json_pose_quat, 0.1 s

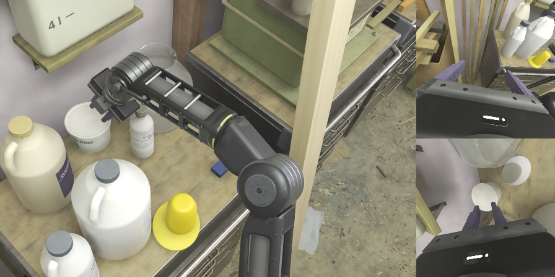R 377 -739 185, 35 -32 -88, -65 59 -48, 32. L 376 -1 228, 42 -70 -57, -84 -54 3, 110. Camera 226 -75 1064, -10 -55 -83, -99 4 10
{"right": {"position": [0.377, -0.739, 0.185], "rotation": [0.098, -0.393, 0.886, -0.225], "gripper": 0.032}, "left": {"position": [0.376, -0.001, 0.228], "rotation": [0.235, 0.781, -0.421, 0.398], "gripper": 0.110}}

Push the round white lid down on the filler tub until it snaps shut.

{"right": {"position": [0.360, -0.724, 0.195], "rotation": [0.100, -0.396, 0.886, -0.220], "gripper": 0.067}}
